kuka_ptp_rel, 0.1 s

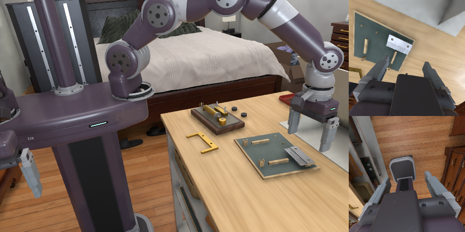R joints -15 3 27 119 0 31 15, 336 -113 184, 0 0 -100, 0 -100 0, 94. L joints 57 46 20 65 0 50 38, 333 610 114, 0 -1 -100, 100 9 0, 93. Torso joints 702. Base. Camera 774 93 505, -85 26 -45, 33 94 -7

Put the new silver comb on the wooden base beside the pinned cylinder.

R: PTP_REL {A1 0.06, A2 0.03, A3 0.01, A4 -0.03, A5 0.03, A6 -0.01, A7 -0.09}
L: PTP_REL {A1 1.11, A2 1.86, A3 0.06, A4 -1.12, A5 -0.01, A6 -0.72, A7 -4.62}
